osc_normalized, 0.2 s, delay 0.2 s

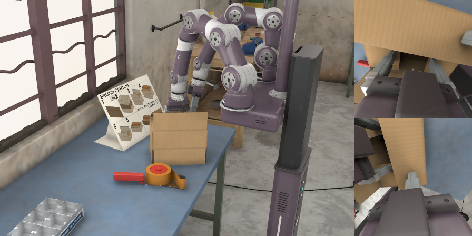R 352 -63 994, 6 24 -97, 56 -81 -17, 0. L 377 50 965, 0 0 -100, -82 -57 -1, 94. Base. Camera -374 1586 1718, 41 -83 -39, -89 -45 2

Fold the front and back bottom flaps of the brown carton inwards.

[0.009, 0.001, -0.028, 0.000, 0.000, 0.000, 1.00, -0.019, 0.022, 0.264, 0.000, 0.000, 0.000, -0.99, 0.000, 0.000, 0.000]
